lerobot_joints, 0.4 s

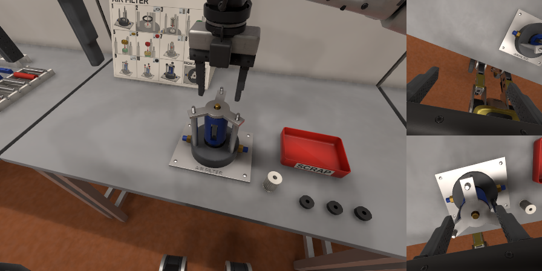R joints 102 14 -85 88 -79 97 -96, 426 -2 198, 0 0 -100, -15 -99 0, 68. L joints -15 134 43 113 -43 90 -134, 331 229 314, 0 0 -100, 0 -100 0, 110. Torso joints 400. Base. Head 5 50. Camera 117 7 419, 64 6 -77, 9 -100 0
{"right_j1.pos": 101.6, "right_j2.pos": 13.8, "right_j3.pos": -85.5, "right_j4.pos": 88.3, "right_j5.pos": -78.7, "right_j6.pos": 97.3, "right_j7.pos": -95.7, "right_grip.pos": 62, "left_j1.pos": -15.3, "left_j2.pos": 133.9, "left_j3.pos": 43.1, "left_j4.pos": 113.1, "left_j5.pos": -43.4, "left_j6.pos": 89.8, "left_j7.pos": -134.1, "left_grip.pos": 100, "t1.pos": 400.2, "forward.pos": 0.0, "left.pos": 0.0, "turn_left.pos": 0.0, "pan.pos": 4.9, "tilt.pos": 50.0}

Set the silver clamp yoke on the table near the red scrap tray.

{"right_j1.pos": 101.2, "right_j2.pos": 14.2, "right_j3.pos": -86.4, "right_j4.pos": 89.7, "right_j5.pos": -79.0, "right_j6.pos": 96.2, "right_j7.pos": -95.0, "right_grip.pos": 62, "left_j1.pos": -15.3, "left_j2.pos": 134.0, "left_j3.pos": 43.1, "left_j4.pos": 112.9, "left_j5.pos": -43.3, "left_j6.pos": 89.9, "left_j7.pos": -134.1, "left_grip.pos": 100, "t1.pos": 399.6, "forward.pos": 0.0, "left.pos": 0.0, "turn_left.pos": 0.0, "pan.pos": 4.9, "tilt.pos": 49.9}
